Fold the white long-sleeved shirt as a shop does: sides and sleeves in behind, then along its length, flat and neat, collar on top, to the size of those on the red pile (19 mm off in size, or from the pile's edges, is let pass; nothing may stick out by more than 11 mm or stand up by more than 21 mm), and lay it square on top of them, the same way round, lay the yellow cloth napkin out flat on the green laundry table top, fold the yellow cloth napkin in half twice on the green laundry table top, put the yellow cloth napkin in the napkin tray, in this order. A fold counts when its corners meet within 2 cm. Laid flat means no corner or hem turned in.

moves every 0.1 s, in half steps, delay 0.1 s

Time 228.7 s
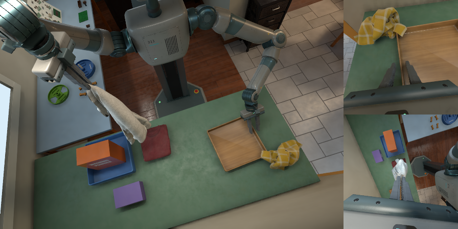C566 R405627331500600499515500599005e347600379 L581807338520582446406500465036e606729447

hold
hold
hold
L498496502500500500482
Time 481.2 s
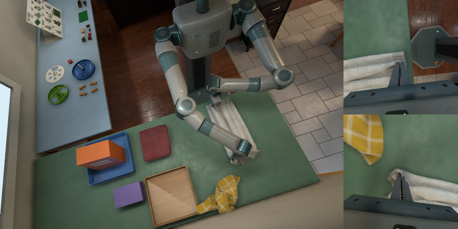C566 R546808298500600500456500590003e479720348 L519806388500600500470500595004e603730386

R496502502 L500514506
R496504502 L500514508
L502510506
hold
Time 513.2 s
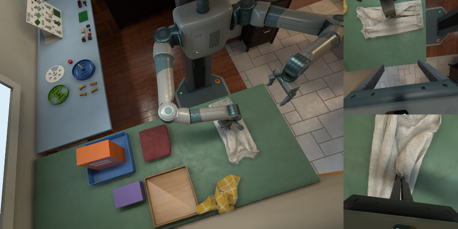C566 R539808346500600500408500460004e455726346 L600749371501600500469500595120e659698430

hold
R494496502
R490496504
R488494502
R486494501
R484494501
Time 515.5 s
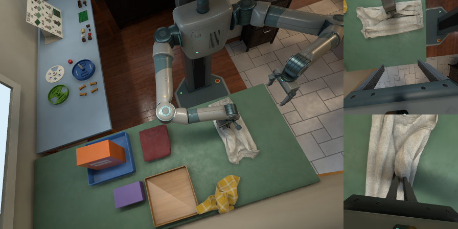C566 R536807347500600500408500460026e452726345 L600749371501600500469500595120e659698430

R498498502
hold
hold
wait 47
R498486502e500488498 L498498500
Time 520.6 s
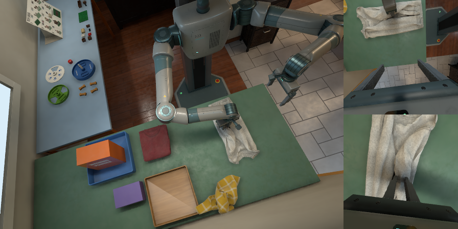C566 R536807347500600500408500460026e452726345 L600749371501600500469500595120e659698430

R498470502500500498503 L496500496
R498448500 L496500490
R498430498502500500513 L495502486
R498416496502500500500 L493500482
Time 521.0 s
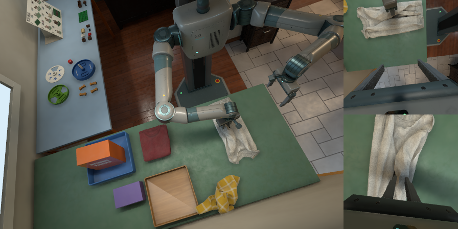C566 R536801347501600500408500460041e452723345 L600750370501600500469500595120e659698429

R498408494502500500515 L491500480
R498408488 L491500478
R499410480500500500515e502442496 L489500478
R503414468 L487498477e485502477
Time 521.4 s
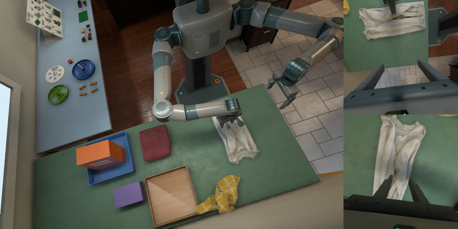C566 R536786345501600500408501460070e451715344 L599750366501600500469500595120e657698426

R506416458500500500514 L487498477
R512416448 L485496477
R514420444500500500515 L483500479
R516422435 L483498477
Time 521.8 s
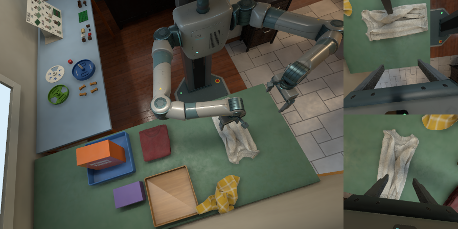C566 R538771337501600500408501460099e452704344 L596750362501600500469500595120e654698423

R519424429500500500514 L483496477
R521428423 L481496477
R521434425498500500505 L479496479
R514450438 L483496483
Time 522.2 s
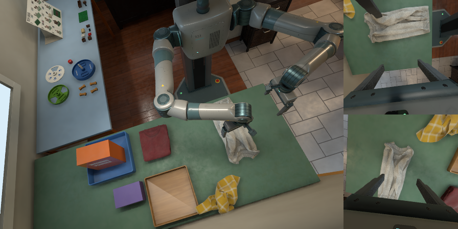C566 R542759324500600501408501460120e458698344 L594750358501600500469500595120e651698419

R508466458 L486498489
R503480478 L492498496
hold
hold
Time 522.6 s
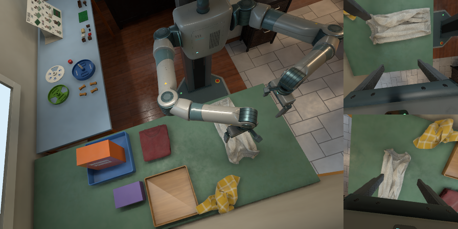C566 R543753317500600501408501460120e463694345 L592750356501600500469500595120e649698416

hold
hold
R494500512500504500497 L500498492500500500503
R491502526500510500490 L503498482500500500492
R484506549500520500500 L503500464
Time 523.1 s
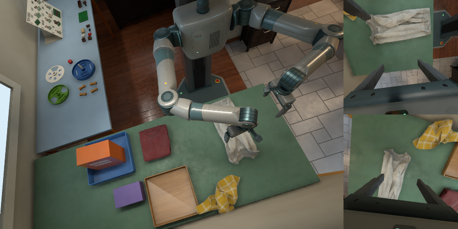C566 R543753317500600500408500461117e463694345 L592750355501600500469500595123e649698416

R479512567500528500492 L502500450500502500493
R475518583500534500500e460508496 L500502440
R473522591502538500492 L498504436498500500495
R470524593502540500500 L494506436
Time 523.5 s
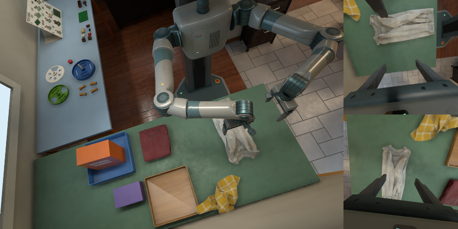C566 R541755327500600499403500475102e457695345 L593750347500600501470500595106e645698412

R470526593502540500492 L492508440498500500494
R471528589502538500500e470512499 L490510442
R471532585502538500493 L488514446498500500494
R473532579502538500500 L486516451
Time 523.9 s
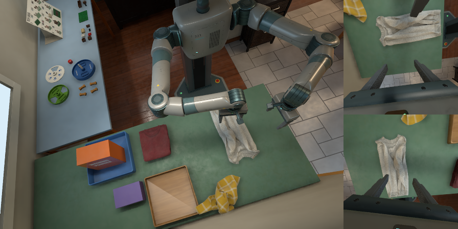C566 R536760343500600499400500498086e451697344 L592752336500600500470500595095e639699405

R475534577502538500494 L482516457498500498493
R479534573502536500500 L475518461
R483536573502532500495 L467522463498500500492
R485538571502530500500 L457530460
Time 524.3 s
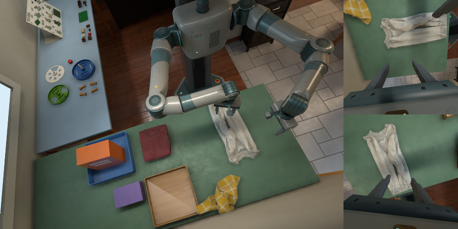C566 R531766356500600499402501521073e448699344 L589755328500600500470500595082e633700400

R485540571502528500494e504520498 L448538458498500500493e443516462
R483544567500528500500 L436544458
R482546563500528500494 L428550455498500500493
R482550561502528500500 L420554455
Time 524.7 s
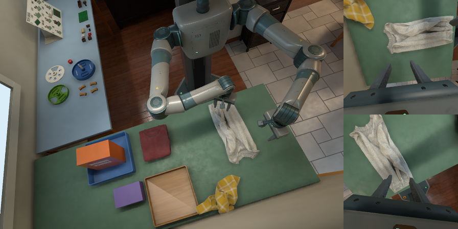C566 R529773368500600500408500538062e448702344 L581762320500600500470500595067e624703393

R482554559502528500495 L414560453498500500493
R484556557502528500500 L406564454
R486556556500528500494 L400568456498500500493
R488556554500528500500 L393568460e383534460
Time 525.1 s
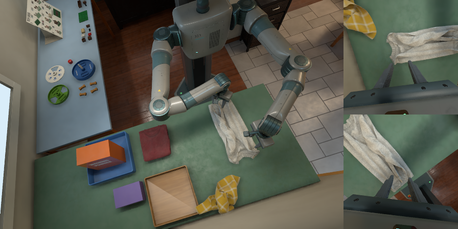C566 R526783378500600500416500554051e449709344 L566772312500600500470500595053e609708386

R490554550500526500500 L395568466
R491544538500520500500 L411554475
R493532526500514500500 L434540488
R495518516500508500500 L464520495
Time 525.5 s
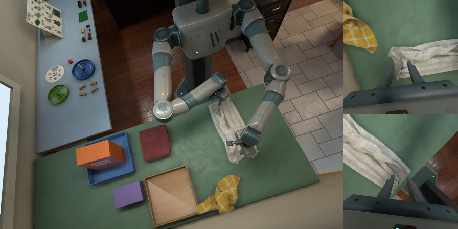C566 R524792386500600500425500566045e452717344 L548784305500600500470500595046e590714380

R500508510500504500503 L486508501498500500503
R502500504 L496500502
R502498502500500500496 L500498504500500500496
hold
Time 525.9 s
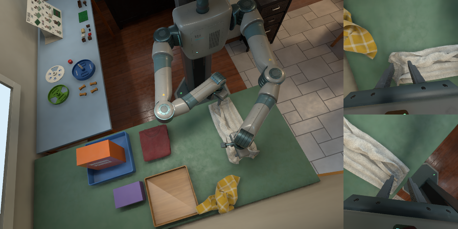C566 R523795388500600500428500569048e452719345 L544787304500600499470501595049e586716379

hold
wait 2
L500498502
hold
R502498502
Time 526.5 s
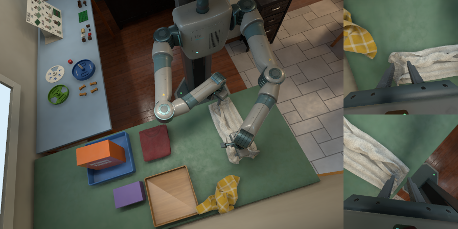C566 R523795388500600500428500569044e452719345 L544787304500600500470500595044e585716379

hold
hold
R500502502500500500497
R500508504500500500490
R496520506
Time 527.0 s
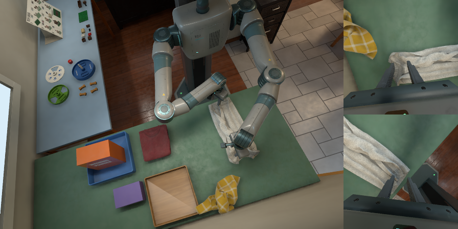C566 R524795388500600500428500569041e452720345 L544787304500600500470500595044e585716379

R496530506e496518502
R496540506500498500500
R498544506
R500542506
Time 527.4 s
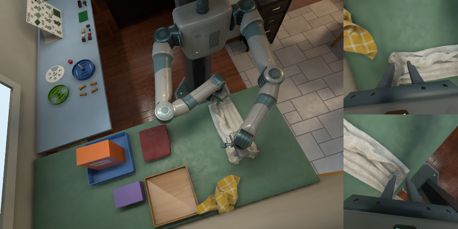C566 R523800389500600500427500569034e452722345 L544787304500600500470500595044e585716379

R502538504500500500503
R500530504
R500520502500500500495
R500510502
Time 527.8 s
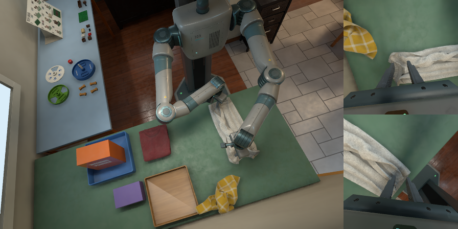C566 R523807389500600501427500568037e452728346 L544787304500600500470500595044e585716379

hold
hold
hold
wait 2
R502498502500500500494
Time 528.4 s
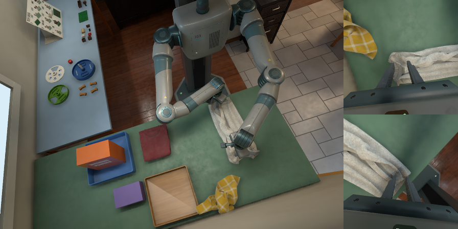C566 R523808389500600501427500568032e452729346 L544787304500600500470500595044e585716379

R500500502498500500489
hold
R500500502500500500492
R502498500
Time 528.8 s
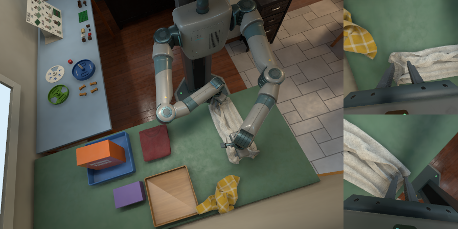C566 R523808389500600500427500568014e452729346 L544787304500600500470500595044e585716379

R502498498500502500496
hold
R500500500498500500497
hold
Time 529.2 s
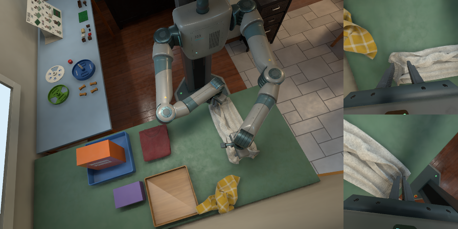C566 R523808389500600500427500569002e452729346 L544787304500600500470500595044e585716379

R498500502500500500495
hold
hold
hold
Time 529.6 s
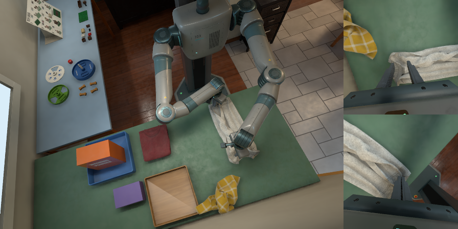C566 R523808389500600500427500569002e451729346 L544787304500600500470500595044e585716379

R502492502498498502500
R504486500
R504474498500494500500
R504466494500492500500
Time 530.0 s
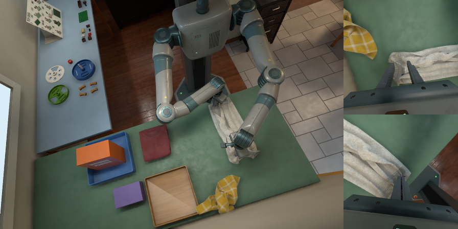C566 R523807388500600499427500568002e452728346 L544787304500600500470500595044e585716379

R502462492500490500500
R502464492500490502500
R502470494500492502500e500470496
R502474496500494500500
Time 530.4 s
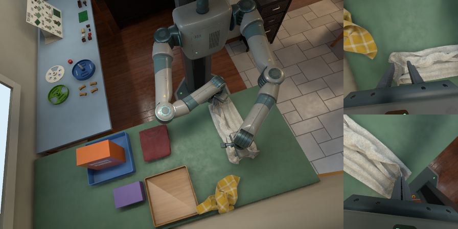C566 R523801387500600500423500564002e452724345 L544787304500600500470500595044e585716379

R502484498500496500500
hold
hold
hold
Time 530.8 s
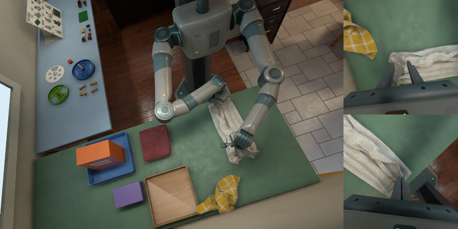C566 R524799386499600500422500562002e452721345 L544787304500600500470500595044e585716379

hold
R502492500500494500500
R502482496500488500500
R504468488500478500500
R507456482500470500500
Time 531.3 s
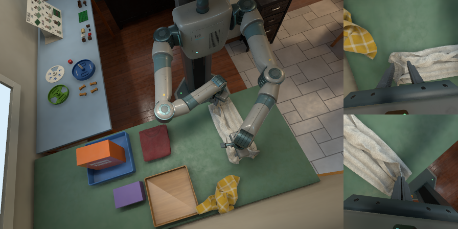C566 R524797386499600500419500559002e452720345 L544787304500600500470500595044e585716379

R509448478500464500500
R509446478500462500500
R509446478500460500500
R509450480500458500500
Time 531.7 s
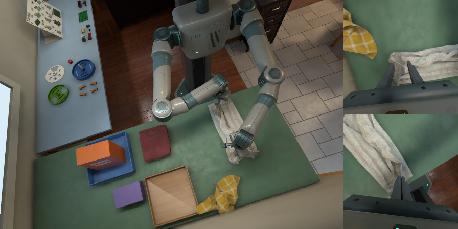C566 R525789381500600500408500540002e451713344 L544787304500600500470500595044e585716379

R509454482500458500500
R509460484500458500500
R509464486500458500500
R509468486500460500500
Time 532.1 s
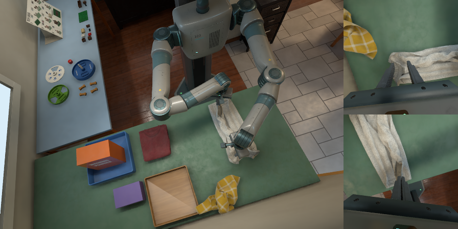C566 R527781378500600500401500516002e450707344 L544787304500600500470500595044e585716379

R509470486500460500500
R509472486500460500500
R507474486498458500500e500480502
R504474488498458500500
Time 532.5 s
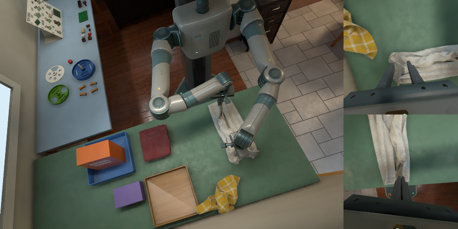C566 R528776375500600500400500491002e450703344 L544787304500600500470500595044e585716379

R506474488498458500500
R506474490500458500500
R508476490500458500500
R508478490500458500500
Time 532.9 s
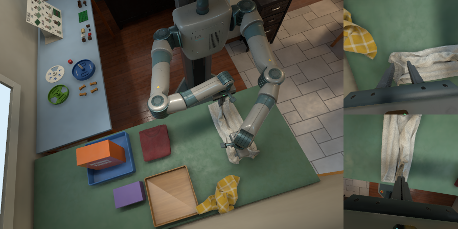C566 R529772373500600500406500466002e450700344 L544787304500600500470500595044e585716379

R508478490500460500500
R506480490500460500500
R506480490500460500500
R506482490500458500500
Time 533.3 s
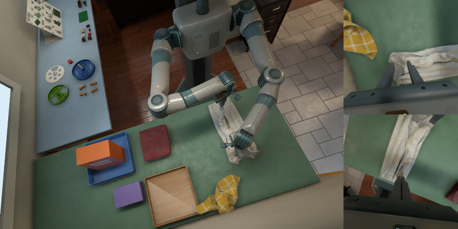C566 R530769371500600500417500444002e450698344 L544787304500600500470500595044e585716379

R506482490498458500500
R504484492498458500500
R504486494498458502500e504492500
R504486496500458502500
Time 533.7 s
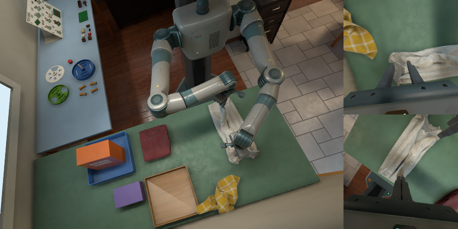C566 R531766369500600500434500425002e450698344 L544787304500600500470500595044e585716379

R504488496500460500500
R504490496500460500500
R504492498500460500500
R504494500500462500500
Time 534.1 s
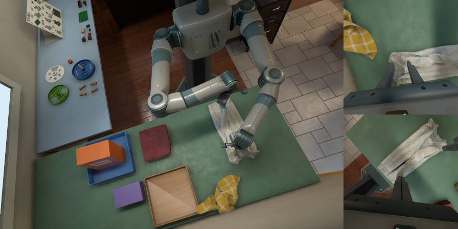C566 R532764367500600500455500411002e451697345 L544787304500600500470500595044e585716379

R502496502500470500500
R502496502500478500500
hold
hold
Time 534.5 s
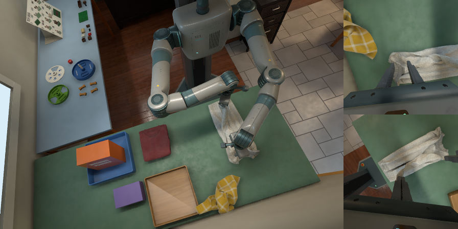C566 R532764367500600500471500404002e451697344 L544787304500600500470500595044e585716379

hold
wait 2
L500504506500500500503
L498512508500500500496
L496528512
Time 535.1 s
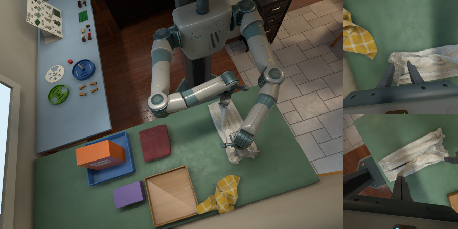C566 R532763367500600500472500404002e451697344 L543787304500600500470500595047e585716379

L493544514498500500492e496522500
L495556514
L498560512
R500500502 L498562508500500500500
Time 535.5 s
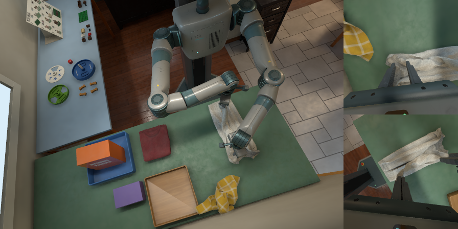C566 R532763367500600500472500404002e451697344 L542795306500600499470501595038e586720380

L498560502
L498548500
L500534500
hold
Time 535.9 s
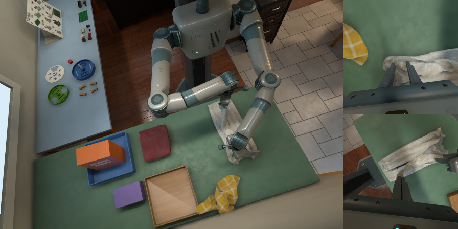C566 R532764367500600500472500404002e451697344 L542805306500600500470500595038e584726380

hold
hold
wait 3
L504498504
hold
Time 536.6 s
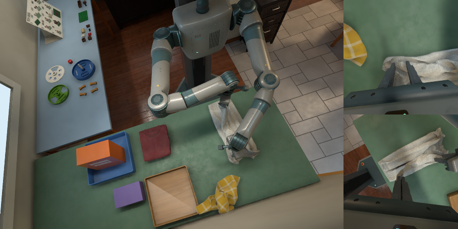C566 R532764367500600500472500404002e451697344 L542807306500600499470501595038e583727380

hold
hold
hold
L500498504500500500490
L500498504500500500490
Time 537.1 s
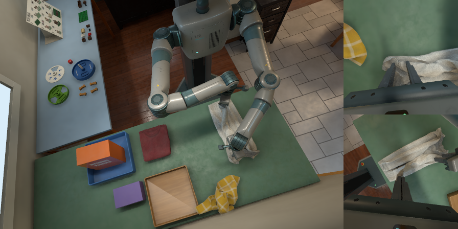C566 R532764367500600500472500404002e451697344 L543807306500600499470501595038e584727380

L500498504500500500497
L500498502500500500490
hold
L500496502
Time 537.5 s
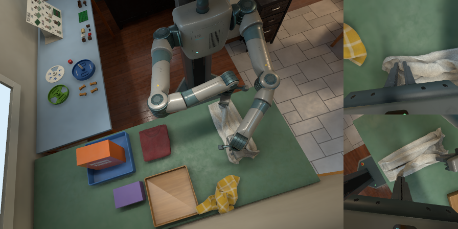C566 R532764367500600500472500404002e451697344 L543807306500600500470501595018e584727380

hold
L500496502500500500492
hold
L500498504500500500497
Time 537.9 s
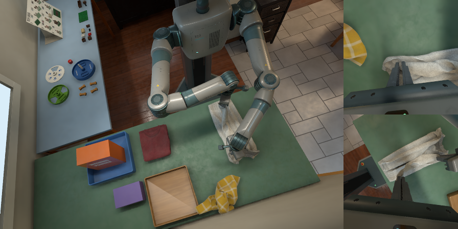C566 R532764367500600500472500404002e451697344 L542807306500600500470500595010e583727380

hold
L500500504
hold
L500500504
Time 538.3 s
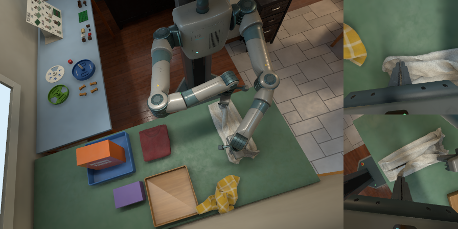C566 R532764367500600500472500404002e451697344 L542807306500600500470500595006e583727380

hold
hold
hold
R500500502500496500500 L502496502
R498500502500490500500 L502492500
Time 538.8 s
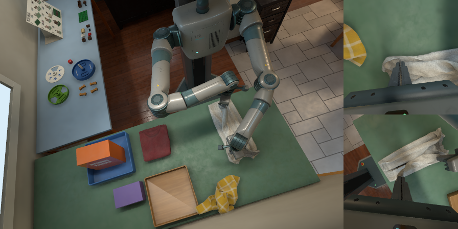C566 R532764367500600500472500404002e451697344 L542807306501600500470500595006e583727380

R496502500498482500500 L504488496
R494502500498474500500 L504484490
R492504500500468500500 L505488486
R492504498500466500500 L507494484498502500500
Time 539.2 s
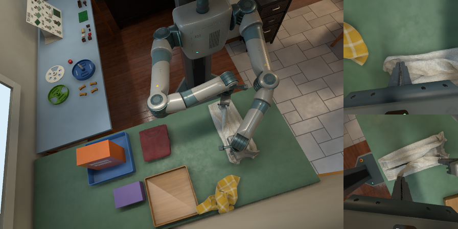C566 R532764367500600500483500401002e450697344 L543806305500600500470500595006e582727380

R492504496500464500500 L507500482
R494504494500466500500 L509504480
R496502494500474500500 L507506482
R496500496498482500500 L504506488
